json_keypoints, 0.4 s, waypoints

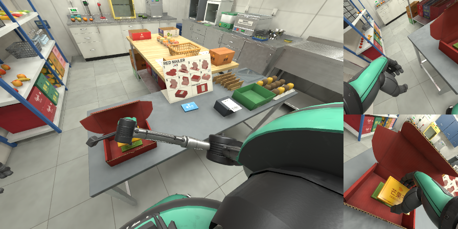R 462 -6 114, 9 -2 -100, 100 -3 9, 69, tips 15 1 125, 21 85 125, 4 85 125, -12 85 121, -27 83 109. L 411 371 182, -2 -19 -98, -100 0 2, 36, tips 15 -21 124, 21 -72 125, 4 -73 125, -13 -73 122, -27 -75 110. Base. Head -28 44. Camera 98 -38 590, 60 -33 -73, -46 -89 3
{"right": {"points": [450.4, -3.7, 233.4, 417.2, -4.1, 109.8, 506.0, -7.0, 118.2], "thumb": [15.5, 0.9, 124.9], "index": [21.2, 85.0, 125.1], "middle": [3.8, 85.4, 125.1], "ring": [-12.2, 85.5, 121.5], "little": [-27.4, 82.6, 109.4]}, "left": {"points": [413.3, 393.8, 299.7, 383.0, 371.3, 182.4, 439.1, 371.2, 181.3], "thumb": [14.7, -21.4, 124.2], "index": [20.7, -72.2, 125.5], "middle": [3.8, -72.8, 125.4], "ring": [-12.9, -73.5, 121.6], "little": [-27.3, -75.0, 109.6]}, "base": [0.0, 0.0, 0.000], "head": [-0.481, 0.765]}

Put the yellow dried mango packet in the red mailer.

{"right": {"points": [467.0, 6.0, 168.7, 440.8, 5.3, 45.8, 515.2, 2.9, 52.7], "thumb": [16.5, 20.9, 124.9], "index": [20.9, 73.8, 124.3], "middle": [3.8, 79.2, 124.3], "ring": [-13.2, 82.5, 121.5], "little": [-27.4, 82.8, 109.4]}, "left": {"points": [413.3, 393.7, 299.7, 383.0, 371.2, 182.3, 439.1, 371.1, 181.3], "thumb": [14.6, -21.4, 124.2], "middle": [3.8, -72.3, 125.9], "ring": [-13.6, -73.5, 121.5], "little": [-27.3, -75.2, 109.6]}}
